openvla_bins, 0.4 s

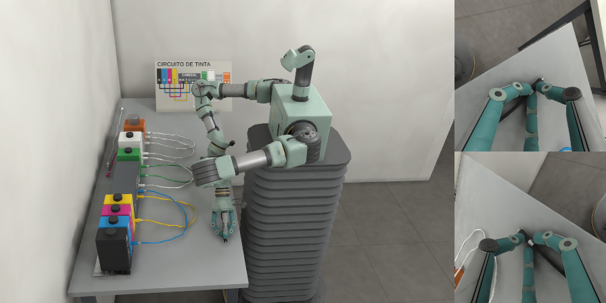R -61 35 2024, -10 27 96, 4 96 -27, 19, tips 0 -20 147, 16 5 145, -16 5 145. L -11 329 1600, 5 99 -10, 13 -10 -99, 9, tips 0 20 147, 9 -1 144, -9 -2 143. Base. Camera 1181, 4 -83 -56

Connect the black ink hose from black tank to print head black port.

128 128 128 128 128 128 61 128 128 128 129 132 129 126 133 129 128 128 128 128 128 128 0 128 128 128 129 127 130 128 127 130 128 128 128
